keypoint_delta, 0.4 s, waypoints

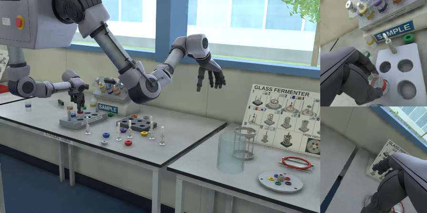R 212 322 1477, 0 100 0, 68 0 74, 96, tips 15 -12 123, 26 105 124, 5 106 125, -16 106 122, -40 102 103. L -432 549 1864, 2 100 1, 0 1 -100, 25, tips 15 -26 124, 22 -66 125, 5 -67 125, -12 -43 56, -28 -40 51. Base. Camera 1425, 1 27 96, 100 -3 0

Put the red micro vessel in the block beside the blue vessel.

R500500500t500500500i500500500m500500500r500500500l500500500 L501507500500500515499500485t504472490i499515495m500513494r500500500l500500500 B500500500
